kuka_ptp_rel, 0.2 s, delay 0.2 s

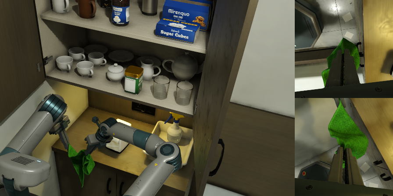R joints 106 22 -101 101 -70 54 20, 587 76 183, 2 49 -87, 82 -51 -27, 6. L joints 124 -15 145 91 -120 -71 39, 633 236 120, -8 -34 -94, 100 -3 -8, 3. Torso joints 726. Camera -364 -516 1313, 78 24 -57, 34 -94 7

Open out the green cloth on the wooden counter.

R: PTP_REL {A1 -4.25, A2 -0.97, A3 2.41, A4 -2.22, A5 0.18, A6 -2.36, A7 -8.93}
R: GRIP(5.5)
L: PTP_REL {A1 1.60, A2 -1.38, A3 -1.77, A4 0.60, A5 -1.89, A6 -0.06, A7 1.31}
L: GRIP(3.9)
